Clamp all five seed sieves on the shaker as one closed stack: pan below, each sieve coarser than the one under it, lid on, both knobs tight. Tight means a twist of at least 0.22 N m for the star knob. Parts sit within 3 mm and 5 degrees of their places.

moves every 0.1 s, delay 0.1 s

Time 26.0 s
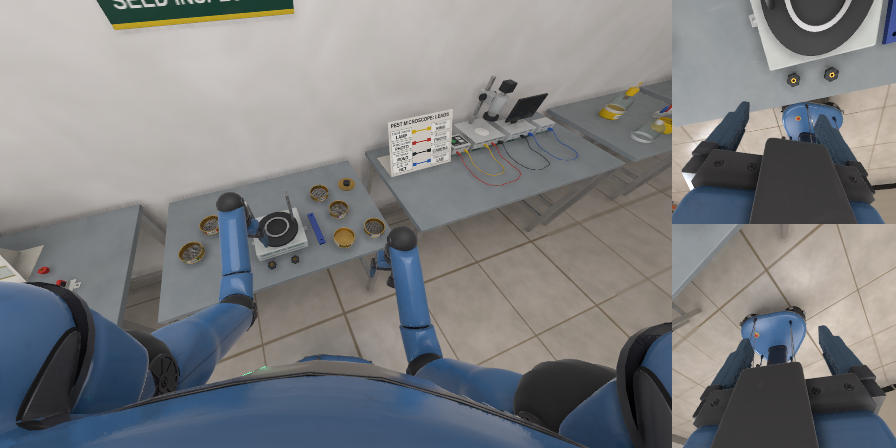C554 R544690330500600500600500494094e552655254 L419690362500600500600500494094e437647286

hold
B501500502
B505500505
B510499511
B515499516
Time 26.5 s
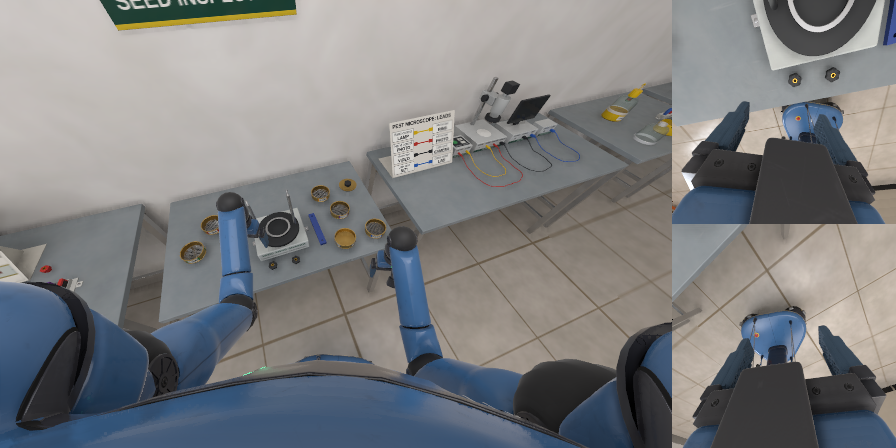C554 R544690331500600500600500494094e552655256 L419689363500600500600500494094e437647287

B520499521
B524499525
B528498530
B531498533
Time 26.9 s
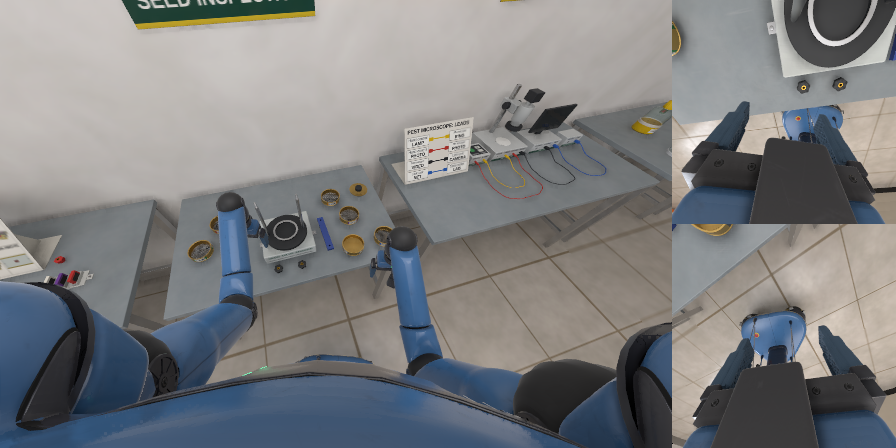C554 R544690330500600500600500494094e552655252 L419690362500600500600500494094e437647285

B533499535
B534499536
B535498538
B535498538
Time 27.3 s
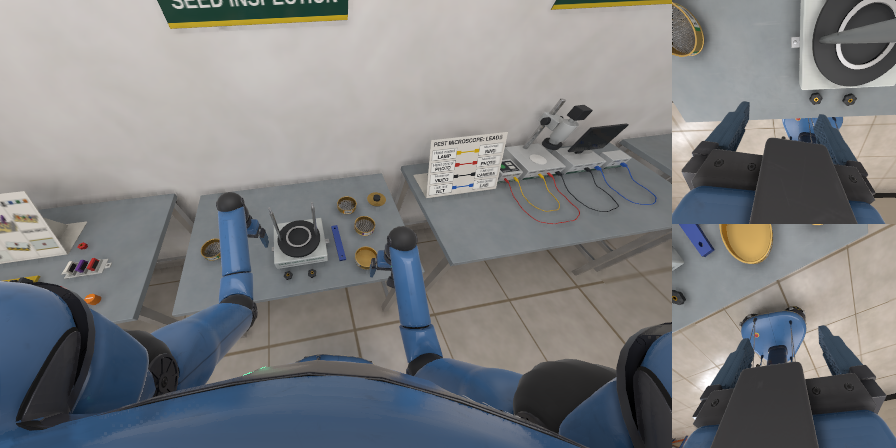C554 R544690330500600500600500494094e552655252 L419690362500600500600500494094e437647285

L500500500 B534499537
B533499536
B531499534
B528499530
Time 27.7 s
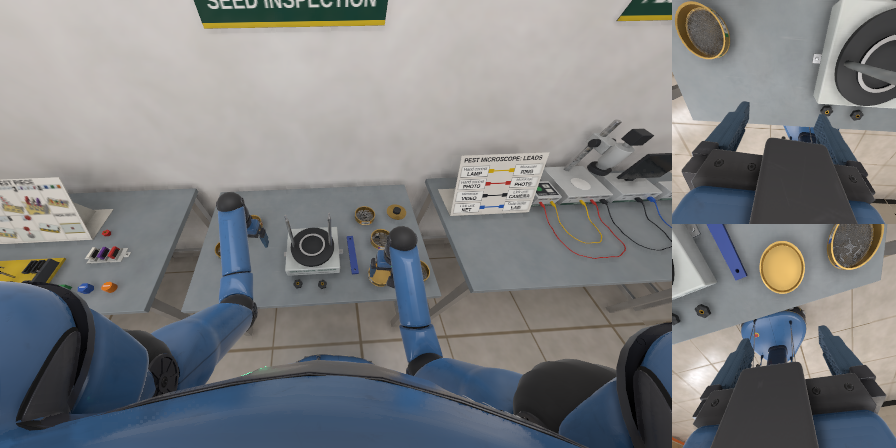C554 R544690330500600500600500494094e552655252 L419690362500600500600500494094e437647285

B524498526
B520498522
B516499518
B512500513
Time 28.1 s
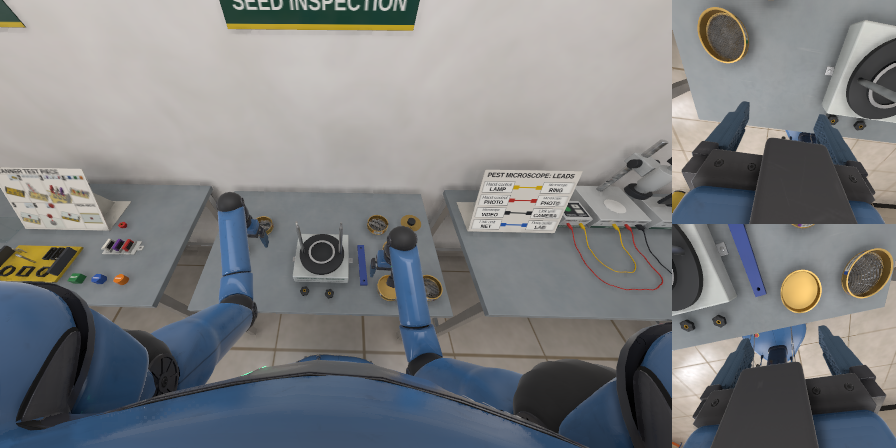C554 R544690330500600500600500494094e552655254 L419690362500600500600500494094e437647285

B507499507
hold
hold
hold
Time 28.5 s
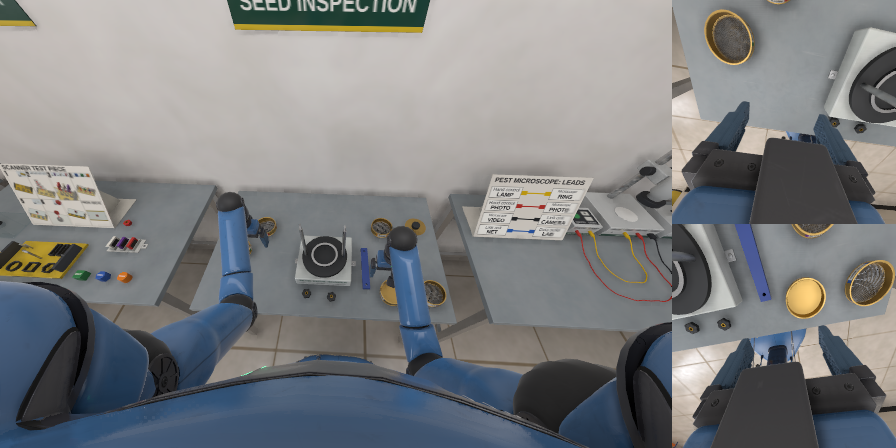C554 R544690330500600500600500494094e552655254 L419690362500600500600500494094e437647286

hold
hold
hold
R501501500500501500500
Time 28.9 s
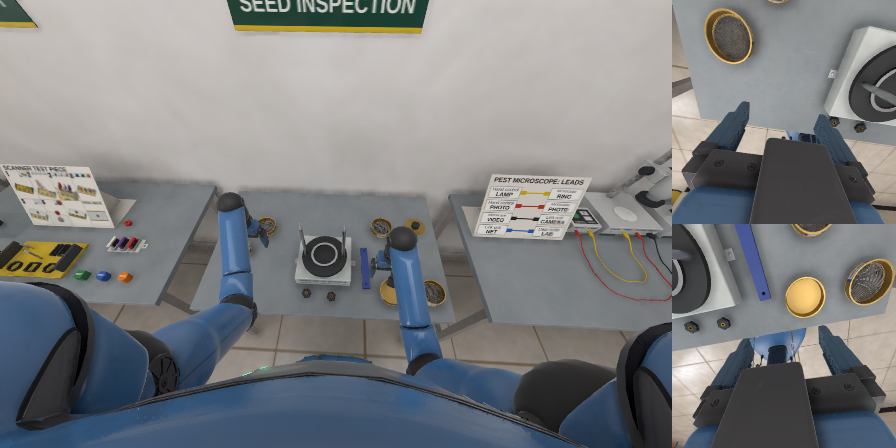C554 R544690330500600500600500494094e552655255 L419690362500600500600500494094e437647286

R502502499500503500495
R503504498500506500500
R505506497500509500489
R507509496500512500500
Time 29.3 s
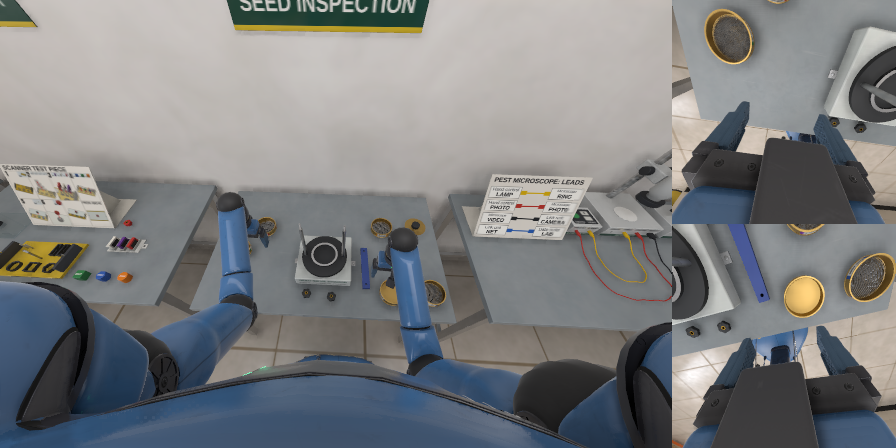C554 R545692330500600500599500485083e552655253 L419690362500600500600500494094e437647286

R508511495500514500494
R508512494500516500500
R508511494500516500494
R508512495500515500500
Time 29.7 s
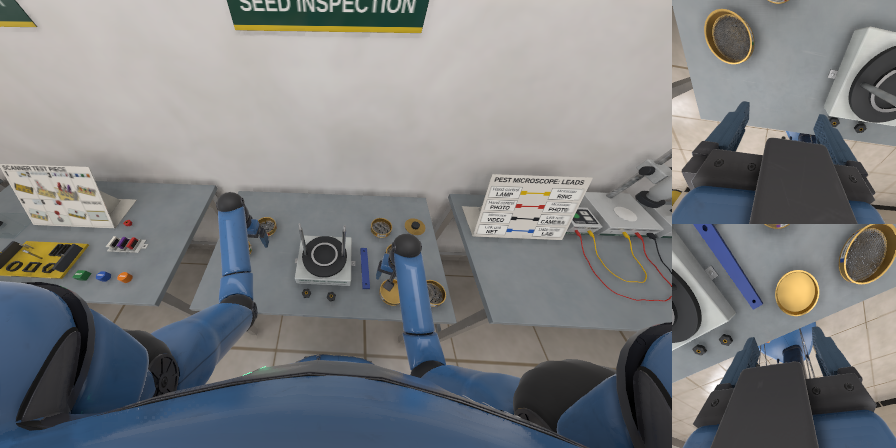C554 R548696328500600500594500465071e553655250 L419690362500600500600500494094e437647286

R509512495500515500494
R509512495500516500500
R508512495500516500494
R508512494500515500500
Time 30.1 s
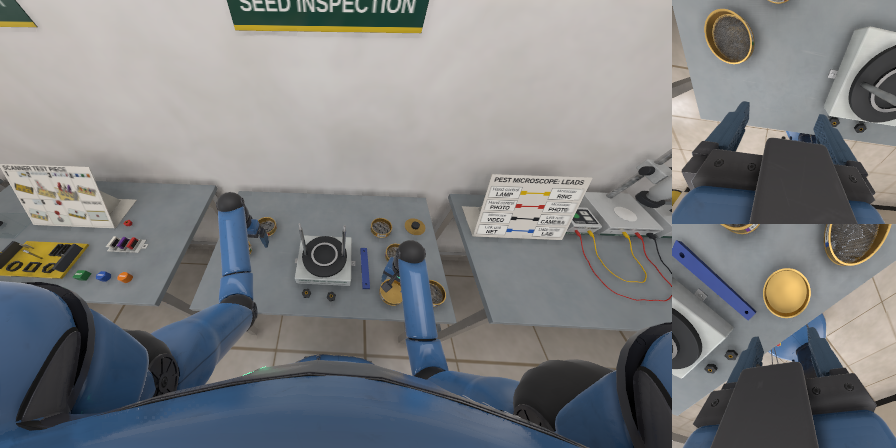C554 R553703325500600500581500441059e553656246 L419690362500600500600500494094e437647286

R509511494500515499494
R509511494500516499500
R508512494500516500494
R509512495501516500500
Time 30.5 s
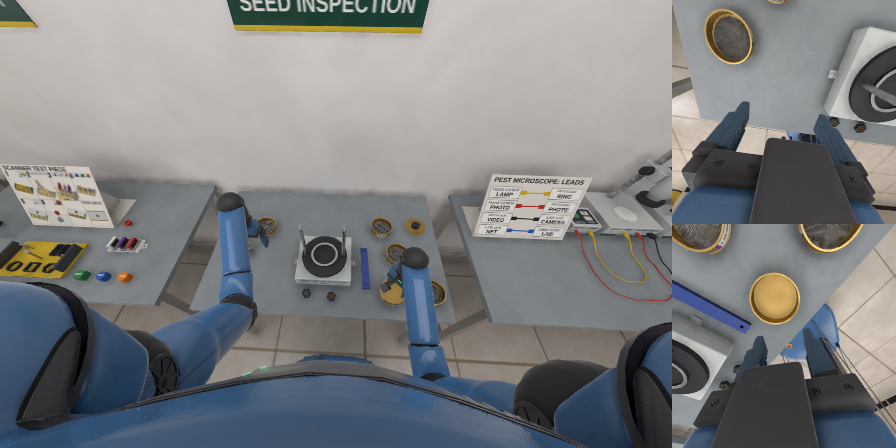C554 R556708323500600499564500423047e554656243 L419690362500600500600500494094e437647286

R510512495500515500494
R509512495500515500500
R508512495500515500493
R508516495500515500500
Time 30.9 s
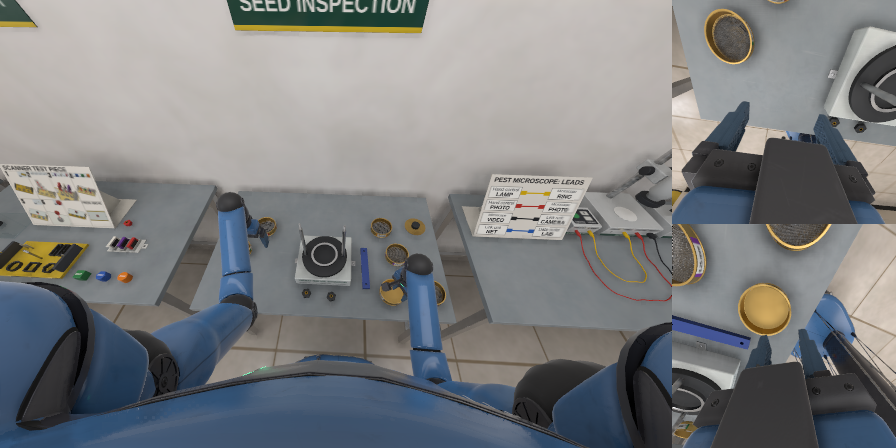C554 R560713321500600500547500412035e554656242 L419690362500600500600500494094e437647286

R507521495500513500497
R504524497500508500500
R501524499
R500518500
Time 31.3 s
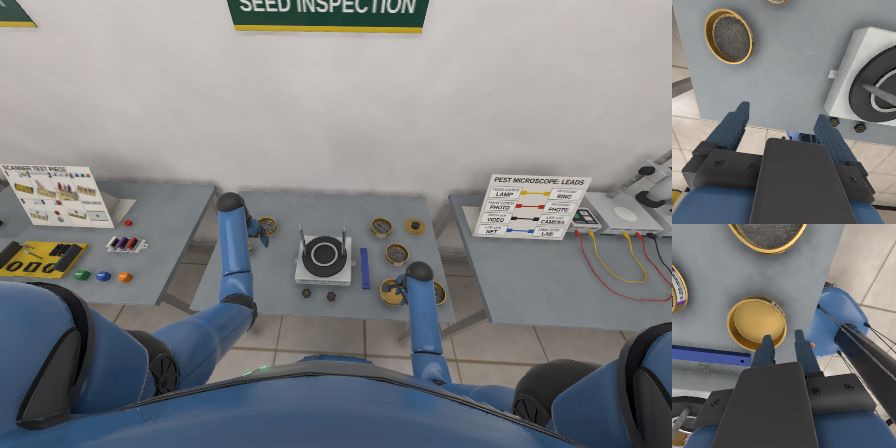C554 R562722319499600499532499405031e553656241 L419690362500600500600500494094e437647286

R500511500
R500505500
R500501500501500499503
hold
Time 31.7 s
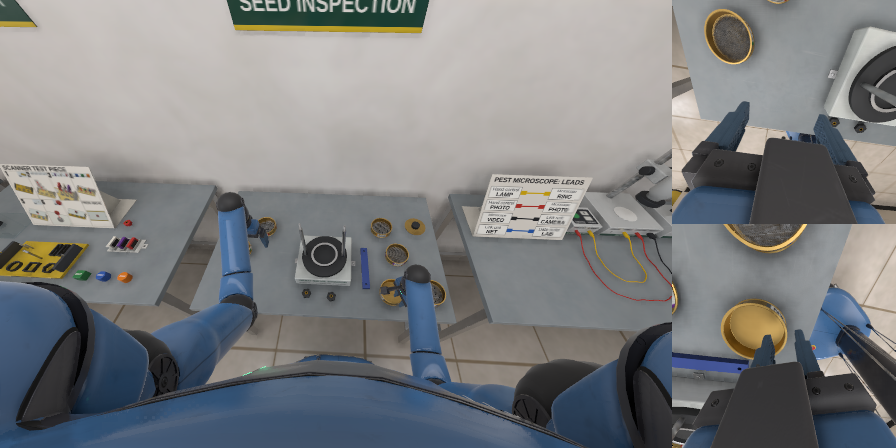C554 R562727319500600500532500405031e554656241 L419690362500600500600500494094e437647286

R500499499500500500500
hold
R500500500500500500496
hold
hold
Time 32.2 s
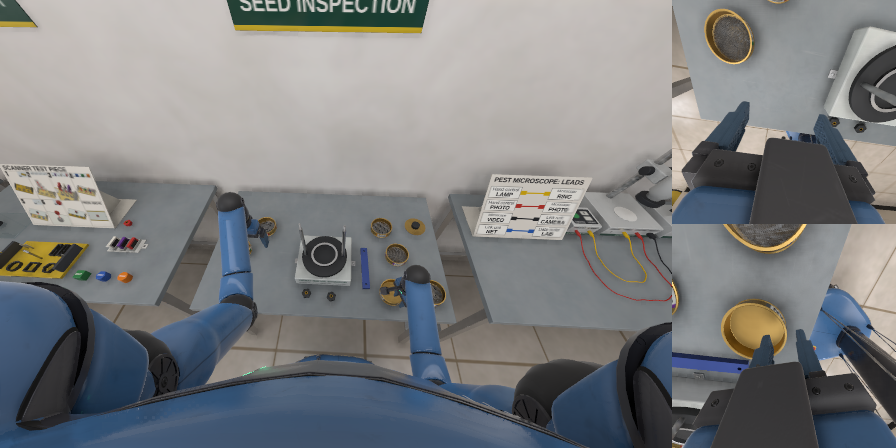C554 R562727319500600500532500405034e553656241 L419690362500600500600500494094e437647286

R500499500500500500506
hold
R500501500
R500503500
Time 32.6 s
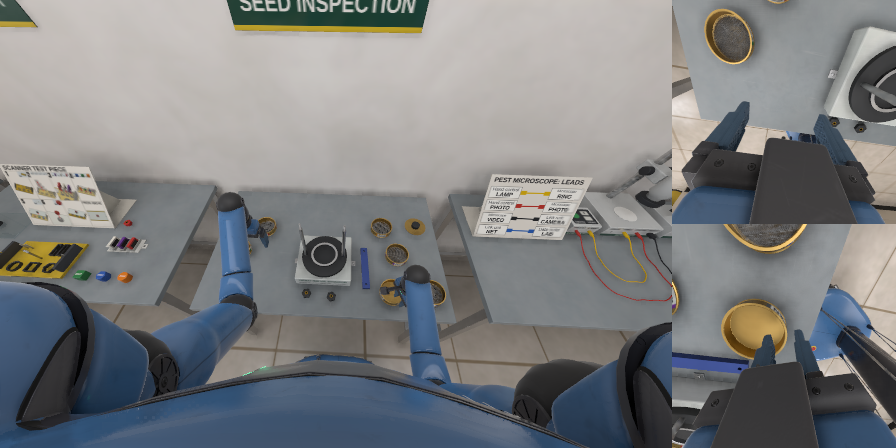C554 R562727319500600500532500405030e553656241 L419690362500600500600500494094e437647286

R501506500
R501510500500500500503
R501514500500500500496
R501518501
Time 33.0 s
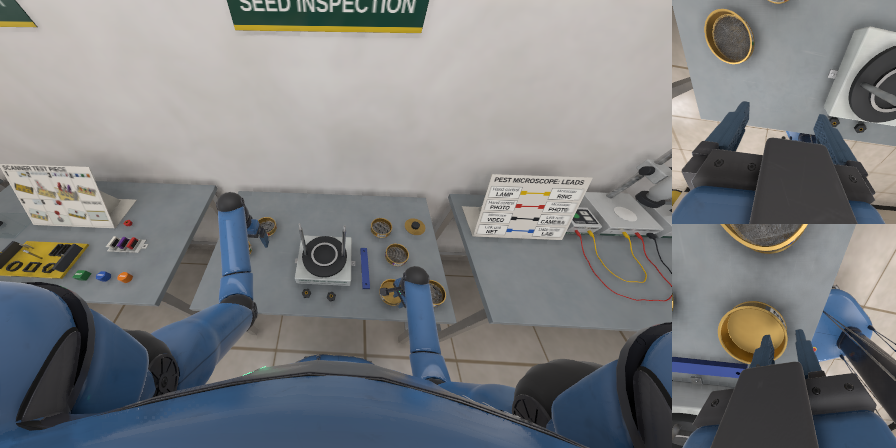C554 R563730319500600500532500405033e554656241 L419690362500600500600500494094e437647286

R501519501500500500491
R501515500
R501510499
R501507499
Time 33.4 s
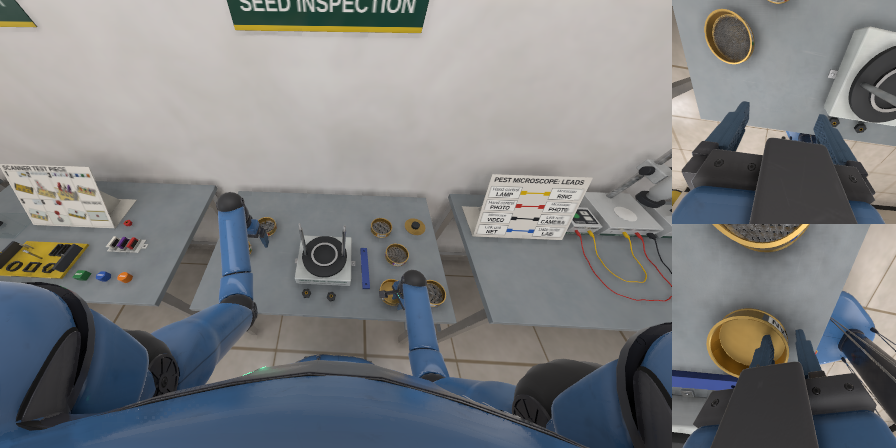C554 R563738319500600500532499405033e554656244 L419690362500600500600500494094e437647286

hold
R500501500
R500500500500500500476
hold
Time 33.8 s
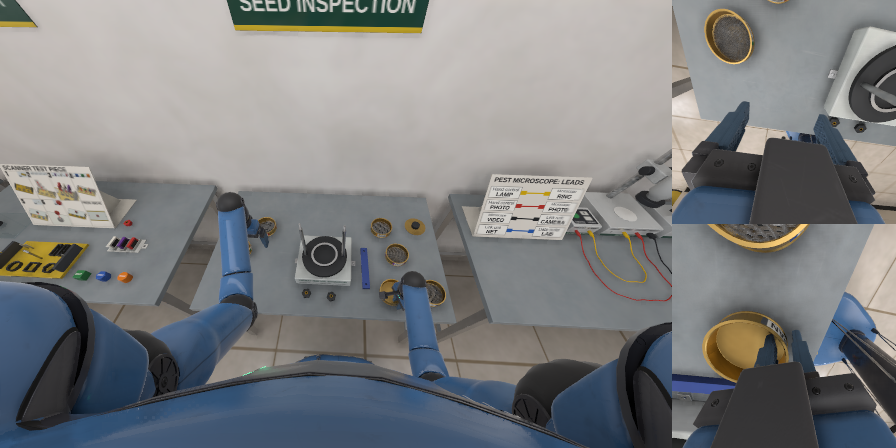C554 R563739320500600500532500405010e554656244 L419690362500600500600500494094e437647286

hold
hold
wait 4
R500495499
R500490499
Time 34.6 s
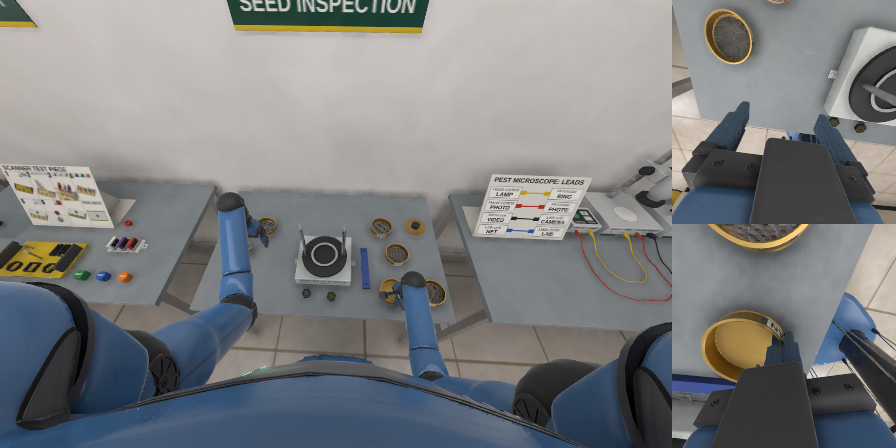C554 R563739319500600500532500405005e554656244 L419690362500600500600500494094e437647286

R500482500
R498473501
R491465501
R481462501
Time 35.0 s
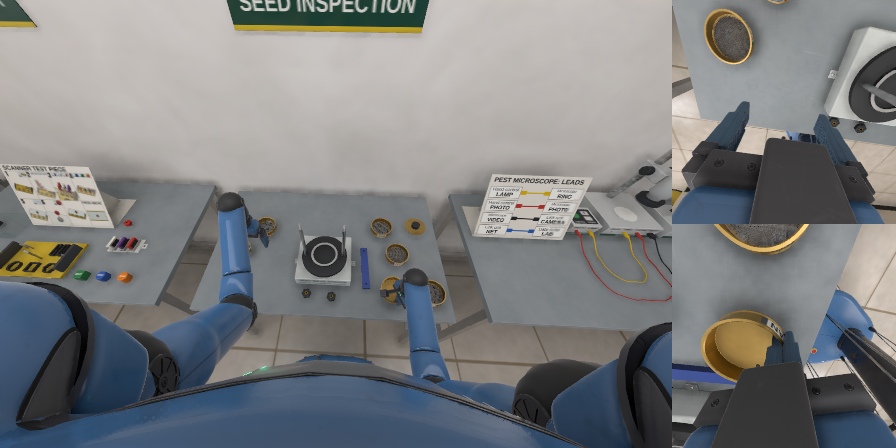C554 R562730320500600500532500405005e553656241 L419690362500600500600500494094e437647286

R471466502
R465470503
R461474504
R458477506
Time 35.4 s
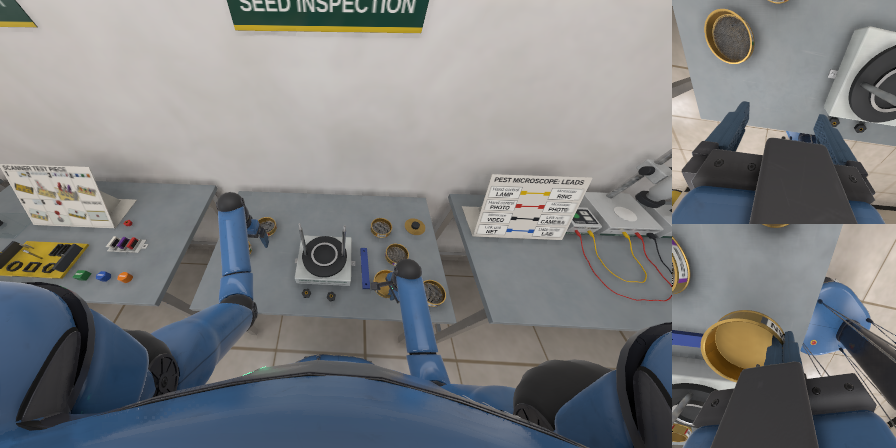C554 R549715320501600500532500405005e553656241 L419690362500600500600500494094e437647286

R456483507
R455489507
R454494507
R454496508
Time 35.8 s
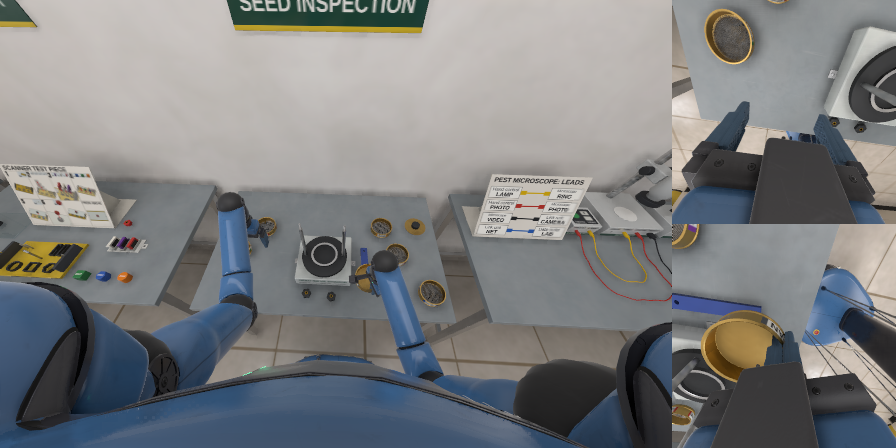C554 R532709323501600500532499405005e552656246 L419690362500600500600500494094e437647286

R454497508
R454498509
R455499513
R456499517
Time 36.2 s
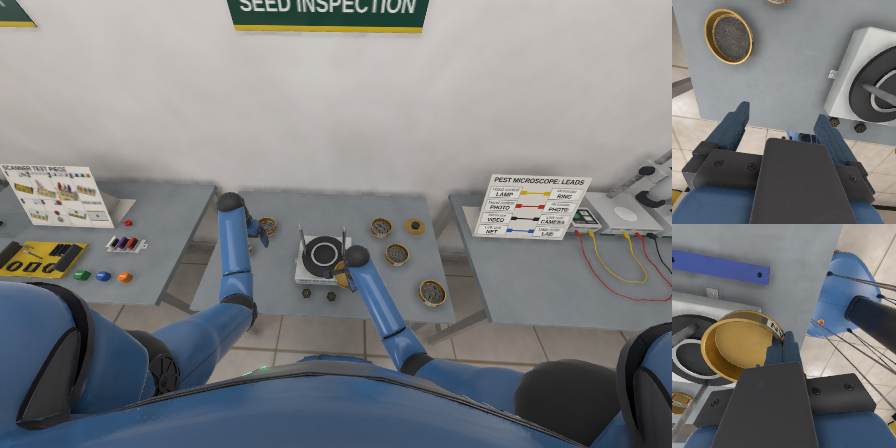C554 R510708327501600499532499405005e544654258 L419690362500600500600500494094e437647286

R461500525
R468502533
R476504539
R485505541
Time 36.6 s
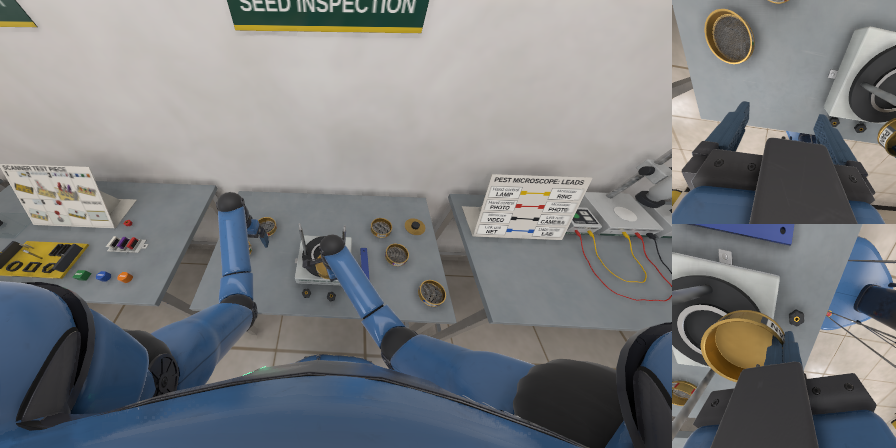C554 R495708337501600499532499405005e536650269 L419690362500600500600500494094e437647286

R493504538
R498503531
R501502521
R502501512
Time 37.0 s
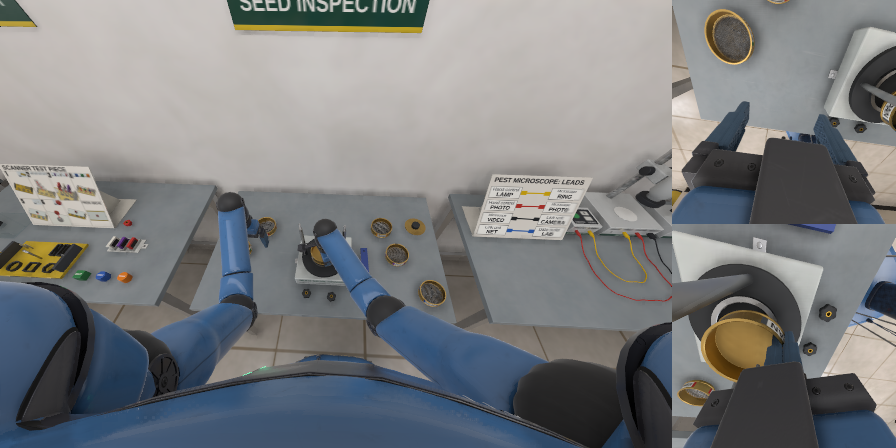C554 R491711353500600499532499405005e529641284 L419690362500600500600500494094e437647286

R501500506
hold
hold
hold
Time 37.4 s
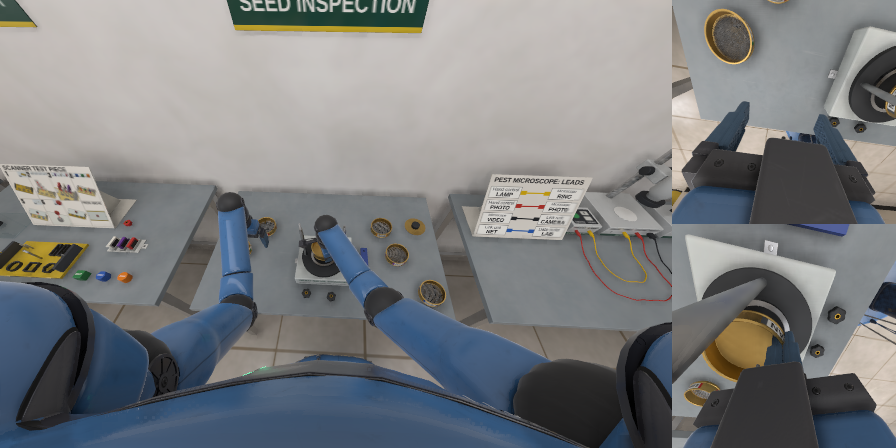C554 R491711357500600500532499405005e528639288 L419690362500600500600500494094e437647286

R500501499
R499503499
R499507499
R499510499
R499511499
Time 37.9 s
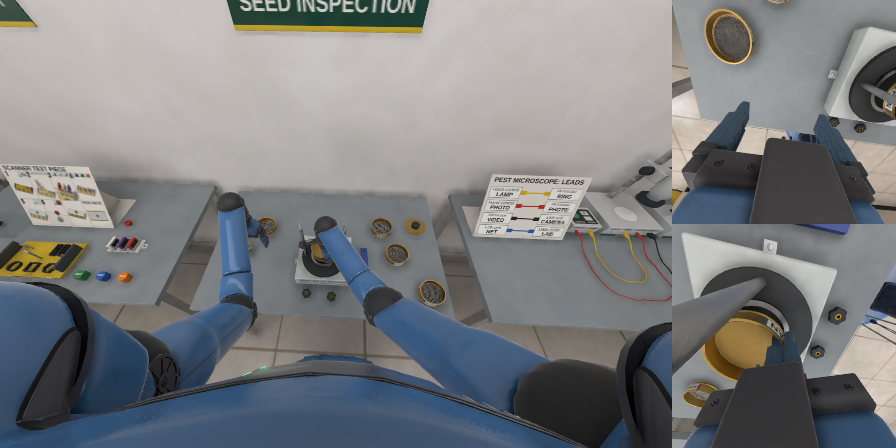C554 R491714356500600499532499405005e528638288 L419690362500600500600500494094e437647286

R500512500
R501511500
R500508500
R500504500
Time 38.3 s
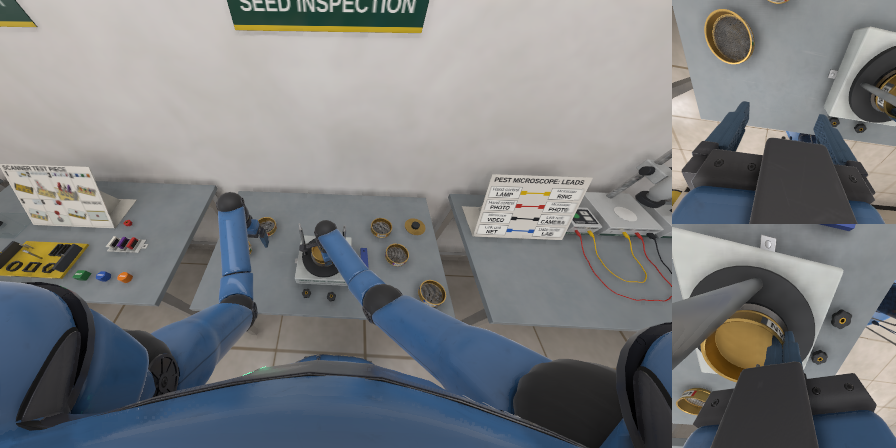C554 R491718356500600499532499405005e527638289 L419690362500600500600500494094e437647286

R500502499
R500501499
hold
hold
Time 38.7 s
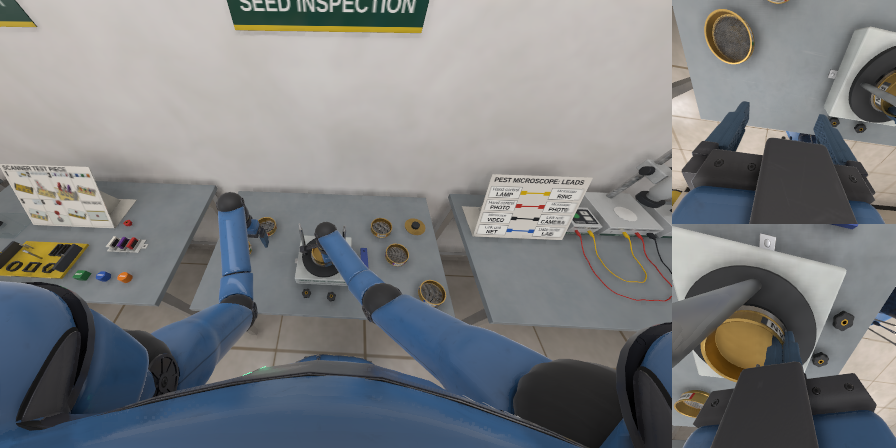C554 R491720356500600500532499405005e527637289 L419690362500600500600500494094e437647286

R500500500500500500521
hold
R500499500
hold
hold
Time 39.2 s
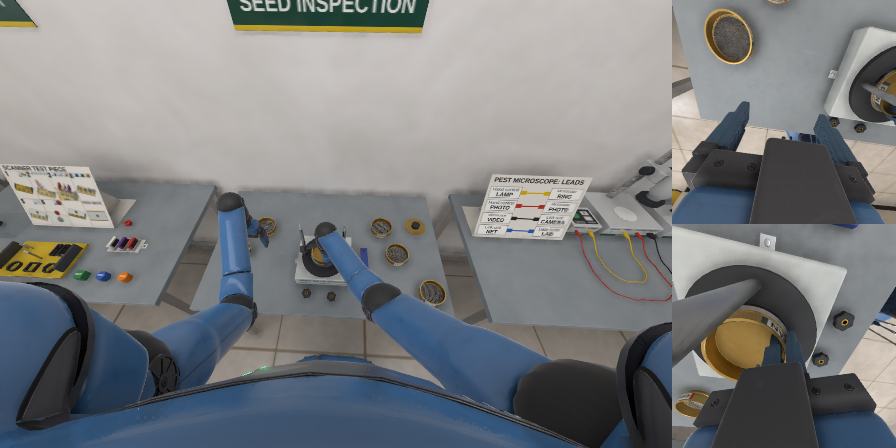C554 R491720356500600499532499405017e527637290 L419690362500600500600500494094e437647286

hold
hold
hold
R500496500
R500491500
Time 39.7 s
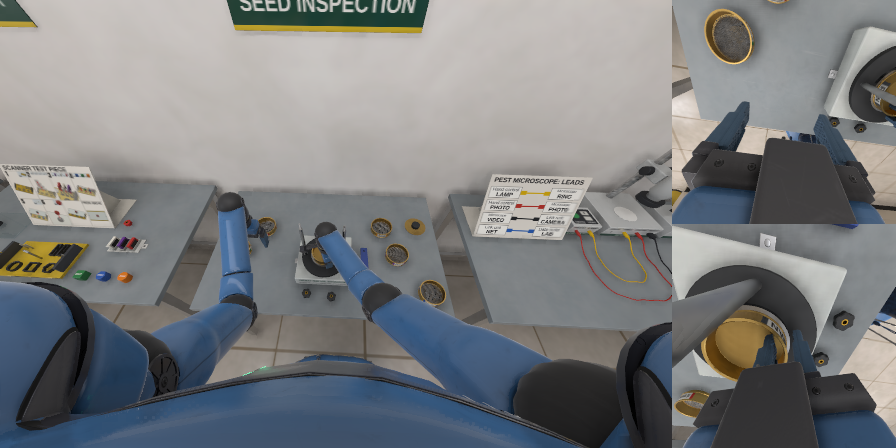C554 R491720356500600499532499405026e527637290 L419690362500600500600500494094e437647286

R500484498
R500478495
R501476485
R504477473500500500505
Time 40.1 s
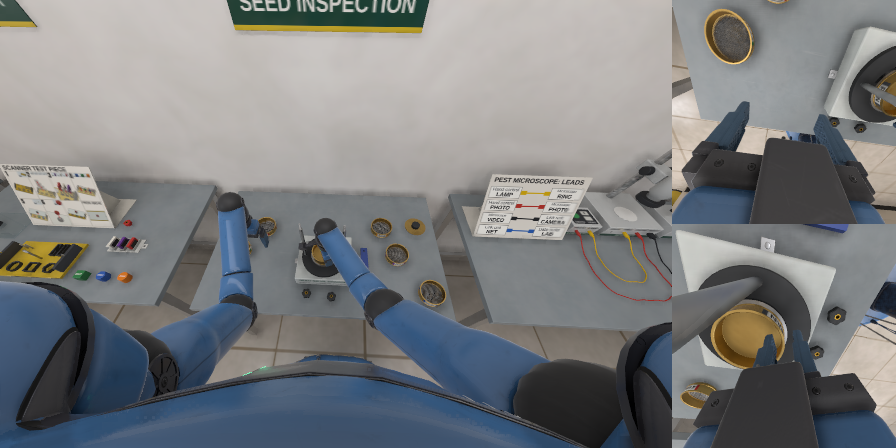C554 R491712355500600500532500405026e528639287 L419690362500600500600500494094e437647286

R512485467
R521494467
R532501476
R541505487499500500503
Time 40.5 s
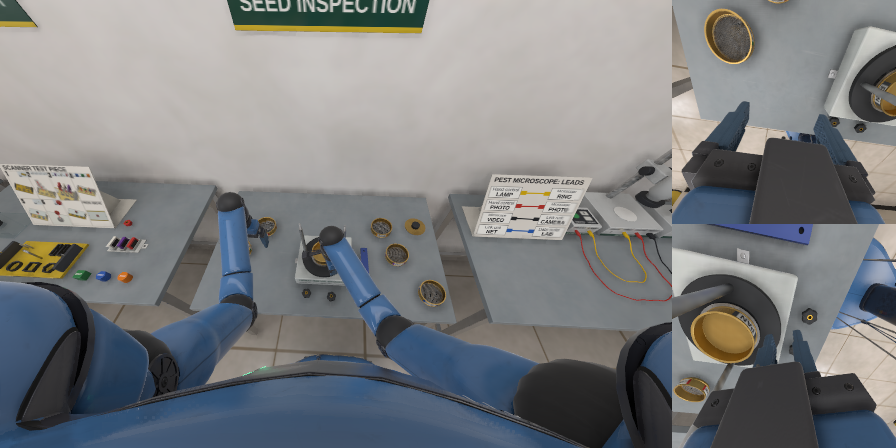C554 R497706342500600500532500405030e535648273 L419690362500600500600500494094e437647286

R545507493
R545508495
R544507496
R542505496
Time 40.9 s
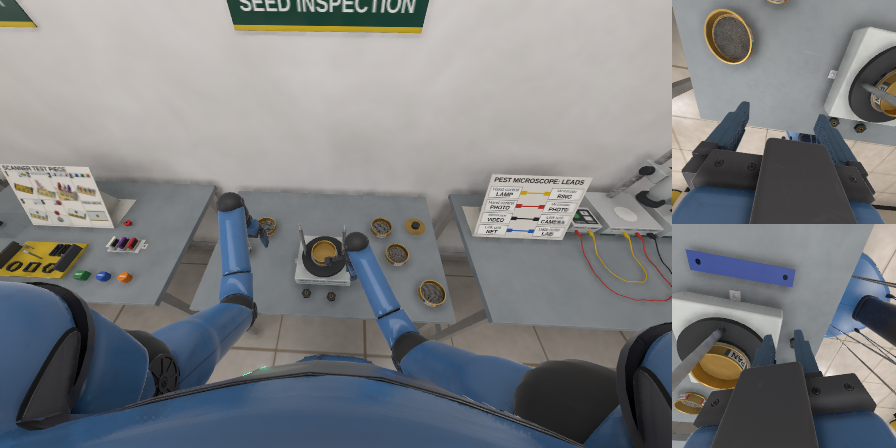C554 R517709338499600499532500405029e544652264 L419690362500600500600500494094e437647286

R542504499
R542504505
R540504512
R539505518
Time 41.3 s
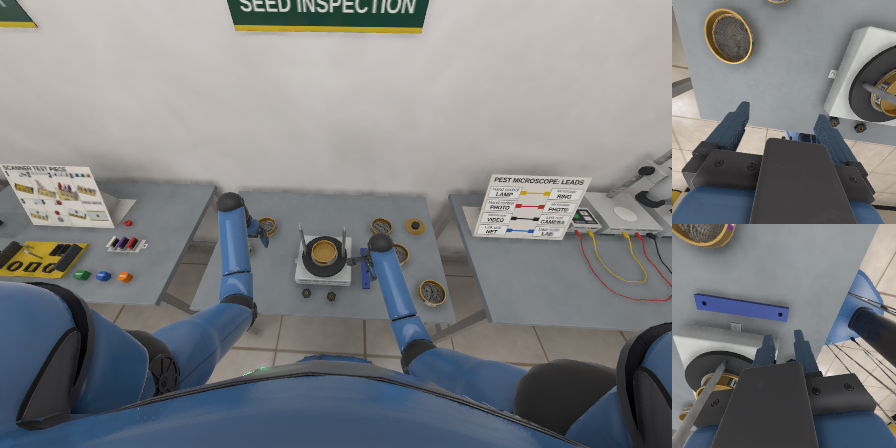C554 R538712341499600499532500405029e550653262 L419690362500600500600500494094e437647286

R538504522
R536503523
R535503524
R536503524
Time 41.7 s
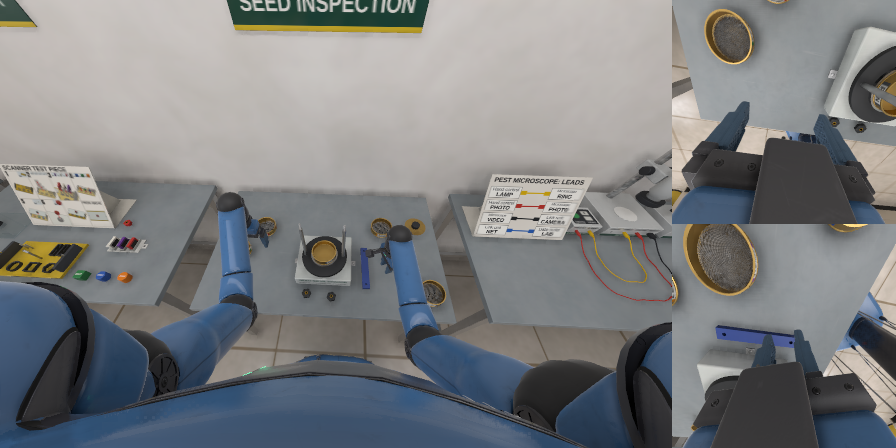C554 R552713349499600499532499405029e553652268 L419690362500600500600500494094e437647286

R536502524
R535503523
R532510521
R527519517501500500503
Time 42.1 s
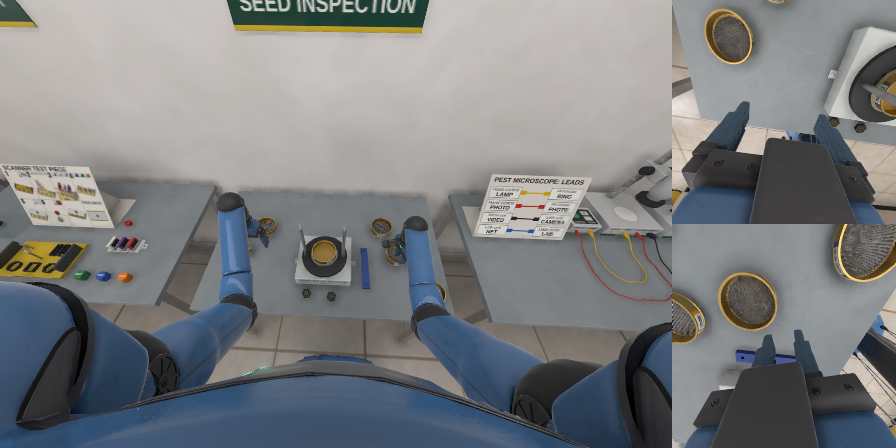C554 R568715360500600499532499405029e558647280 L419690362500600500600500494094e437647286

R517528510
R508533504
R502533502500500499494
R500529501
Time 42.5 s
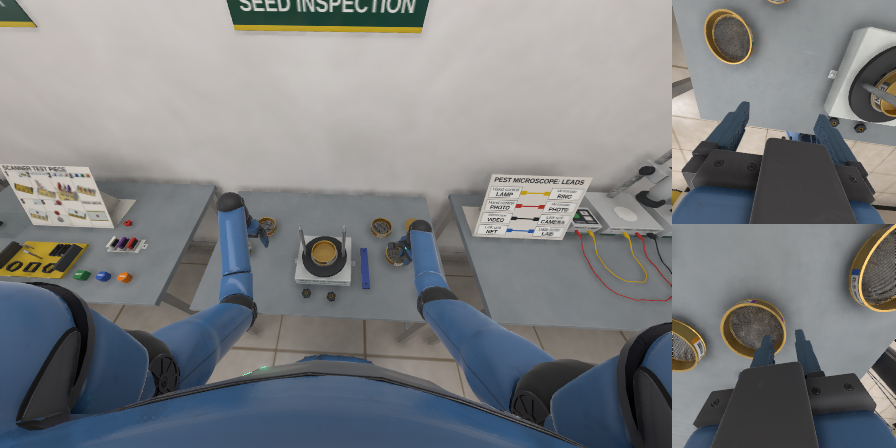C554 R575730364500600499532499405032e562640291 L419690362500600500600500494094e437647286

R499522500
R500517499501500500504
R500512499
R500507499
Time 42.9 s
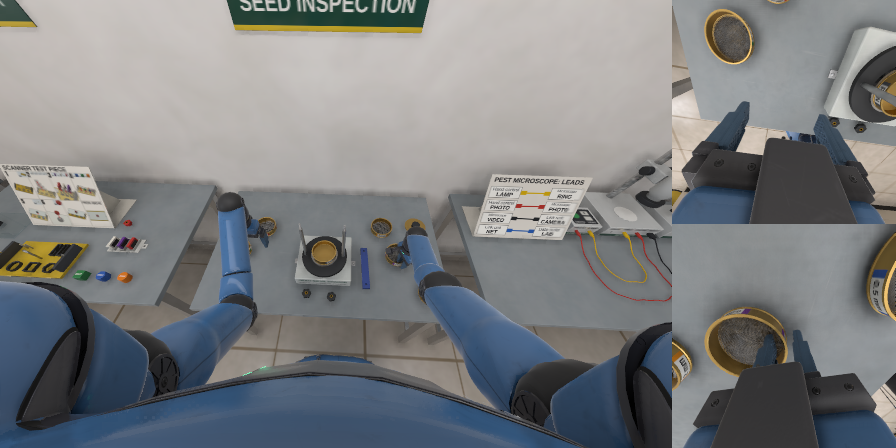C554 R575738363500600500532500405026e563636297 L419690362500600500600500494094e437647286

hold
hold
R500500500500500500474
hold
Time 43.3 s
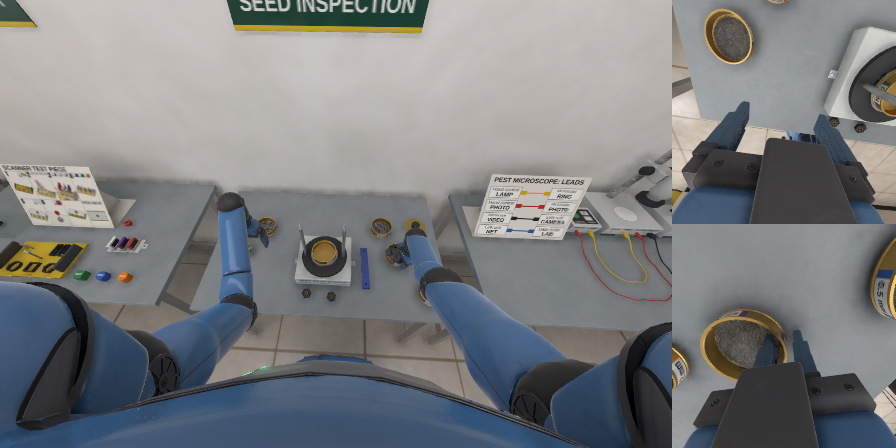C554 R575739363500600500532500405020e563634299 L419690362500600500600500494094e437647286

hold
hold
hold
hold
R500496500
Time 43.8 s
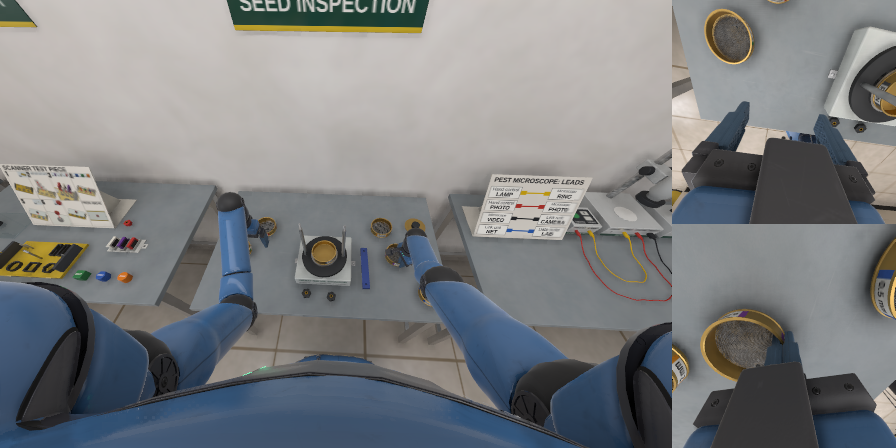C554 R575739363500600500532500405005e564634299 L419690362500600500600500494094e437647286

R500491500
R500483500
R500475499
R496467495
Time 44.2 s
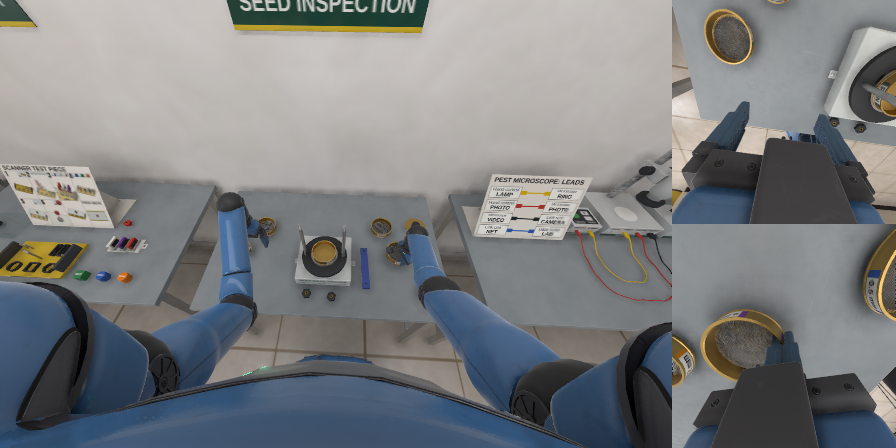C554 R575734363500600500532500405005e563638294 L419690362500600500600500494094e437647286

R490464490
R482469482
R475476476
R471481472
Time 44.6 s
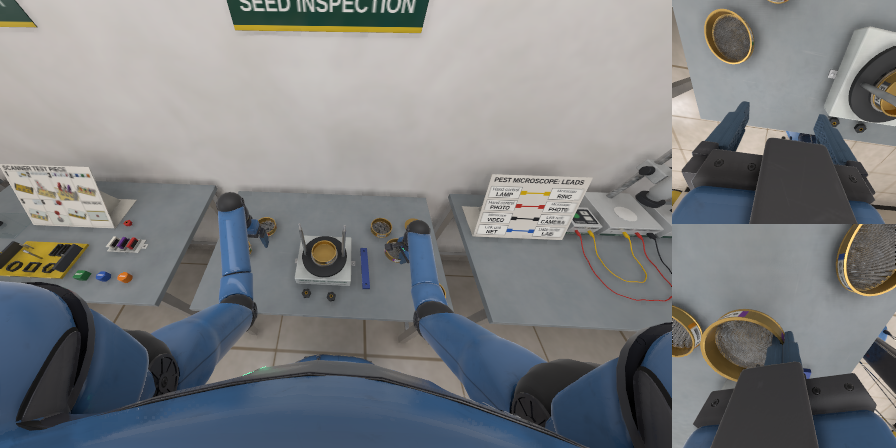C554 R569720358500600500532500405004e559646281 L419690362500600500600500494094e437647286

R470484471
R470486471
R471487472
R471486473
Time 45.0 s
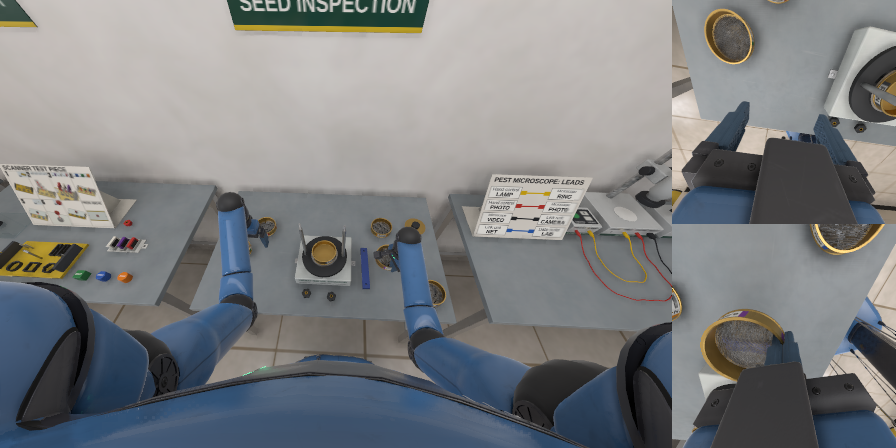C554 R556713345500600500532500405004e554652267 L419690362500600500600500494094e437647286

R470486475
R466487477
R463489479
R460493485
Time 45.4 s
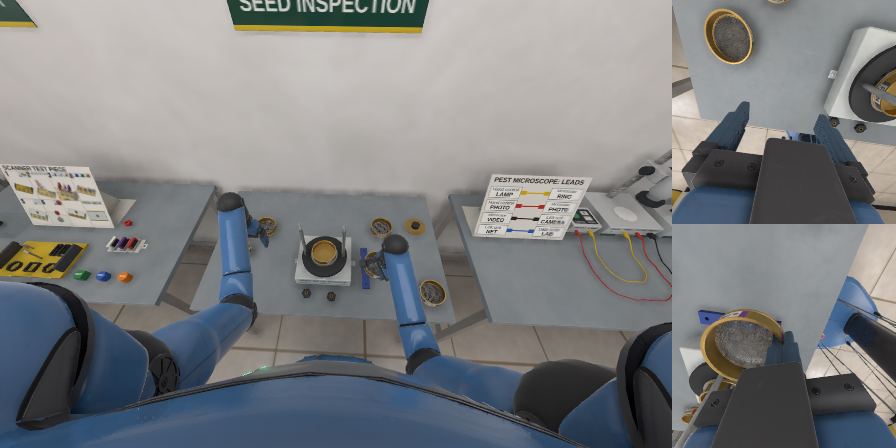C554 R540706333500600500532500405004e551655254 L419690362500600500600500494094e437647286

R457496490
R455498493
R455499494
R455498496
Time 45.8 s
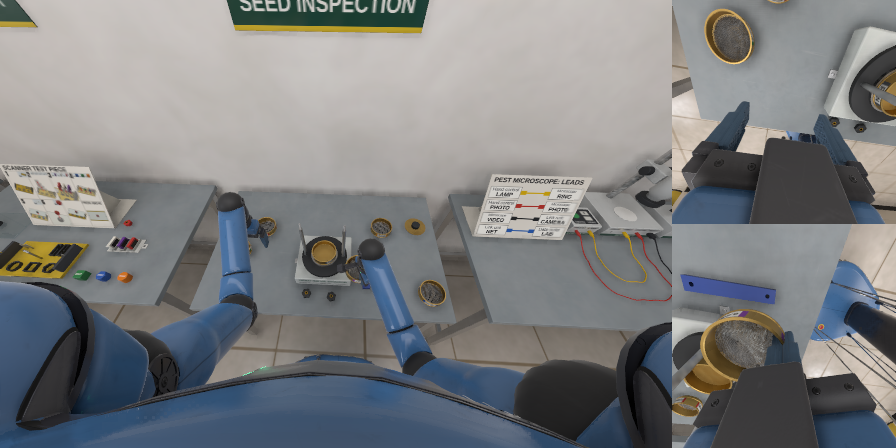C554 R520705329501600500532499405004e548655255 L419690362500600500600500494094e437647286

R456498499
R458498506
R461498514
R465498523
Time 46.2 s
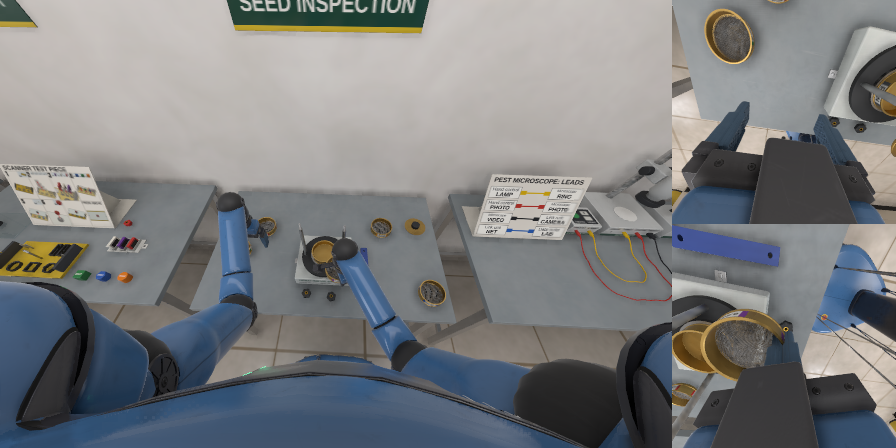C554 R502705332500600499532499405004e541652263 L419690362500600500600500494094e437647286

R470500530
R477501536
R485502538
R492501535
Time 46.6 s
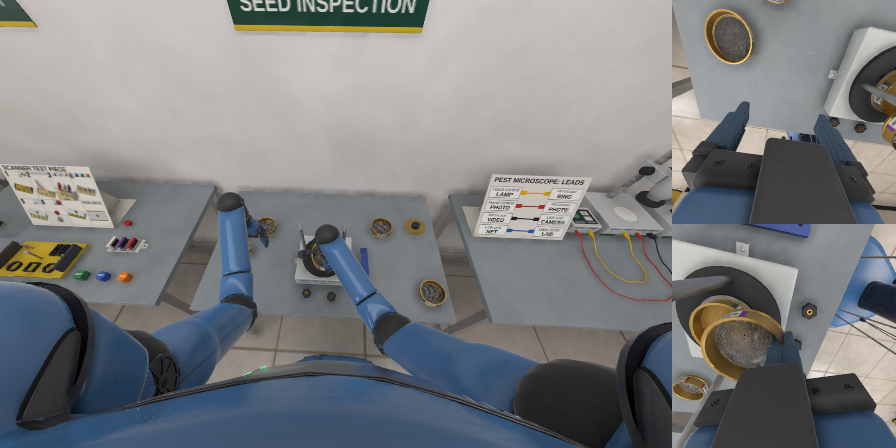C554 R492705345500600499532499405004e534647274 L419690362500600500600500494094e437647286

R497500528
R500500519
R501500511
R501499505
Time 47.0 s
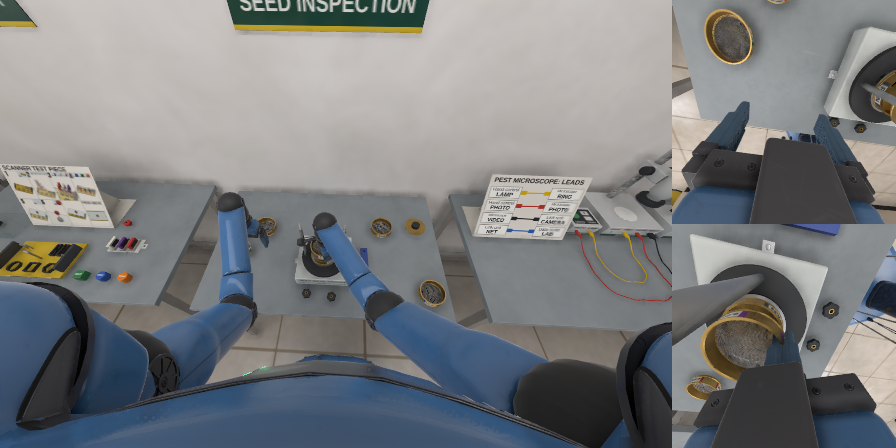C554 R490706356500600499532499405004e529640285 L419690362500600500600500494094e437647286

hold
R500499500
hold
R500500500
R500502500
R500503500
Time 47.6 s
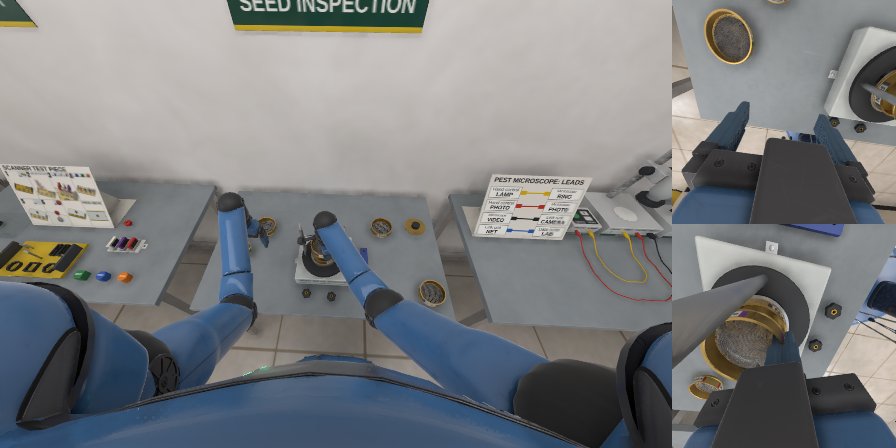C554 R490706357500600500532500405004e528639287 L419690362500600500600500494094e437647286

R501506499
R501510499
R501512499
R500511500
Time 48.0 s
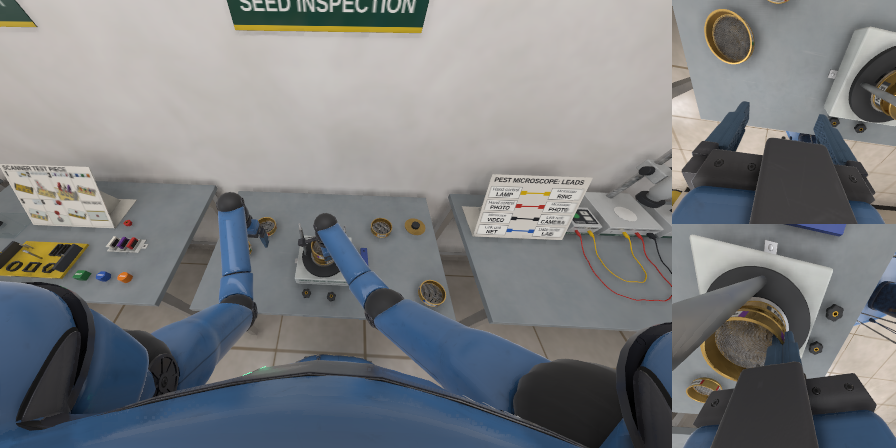C554 R491710356500600499532499405004e528639287 L419690362500600500600500494094e437647286

R499509500
R500507500
R500504500
R501504499
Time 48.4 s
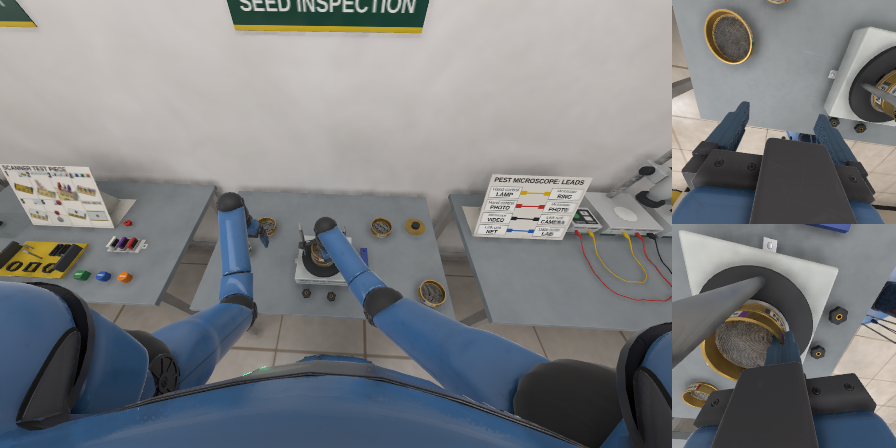C554 R490713357500600500532500405004e528639288 L419690362500600500600500494094e437647286

hold
hold
R501502499500500500521
R501500500
